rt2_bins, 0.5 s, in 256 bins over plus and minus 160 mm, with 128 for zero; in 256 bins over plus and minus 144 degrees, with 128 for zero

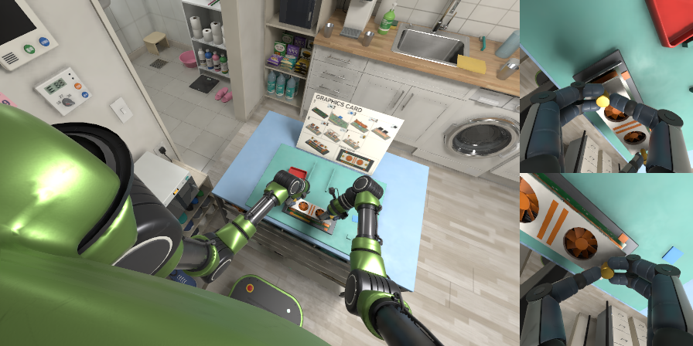R 518 -89 76, -1 0 -100, 70 -72 -1, 7, tips 0 -14 128, 12 10 130, -12 9 130. L 523 76 75, 0 0 -100, 82 -57 0, 7, tips 0 11 128, 12 -11 130, -12 -13 130. Base. Camera 97 32 956, 47 24 -85, 46 -89 0

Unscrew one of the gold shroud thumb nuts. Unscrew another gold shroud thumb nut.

0 127 129 128 128 128 107 228 128 120 132 128 137 131 128 136 131 127 127 128 128 128 107 228 128 138 132 128 121 130 128 119 132 128 128 128
